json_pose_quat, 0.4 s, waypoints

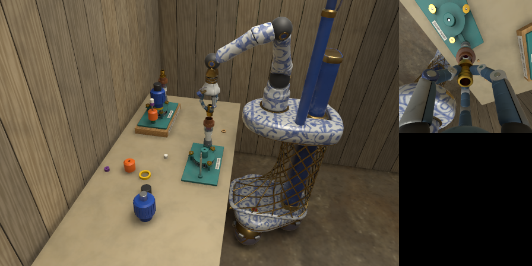R 403 175 273, 0 0 -100, 47 -88 0, 17, tips 0 -17 146, 14 9 146, -15 8 146. Base. Camera 293 1491 1042, 10 -81 -57, -99 -14 3
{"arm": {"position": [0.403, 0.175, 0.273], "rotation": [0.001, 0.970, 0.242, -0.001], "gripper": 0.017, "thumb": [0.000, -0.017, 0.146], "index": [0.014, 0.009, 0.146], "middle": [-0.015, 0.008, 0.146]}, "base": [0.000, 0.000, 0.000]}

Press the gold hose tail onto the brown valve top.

{"arm": {"position": [0.403, 0.175, 0.263], "rotation": [-0.001, 0.971, 0.240, 0.001], "gripper": 0.003, "thumb": [0.000, 0.008, 0.131], "index": [-0.015, -0.009, 0.124], "middle": [0.015, -0.010, 0.123]}}
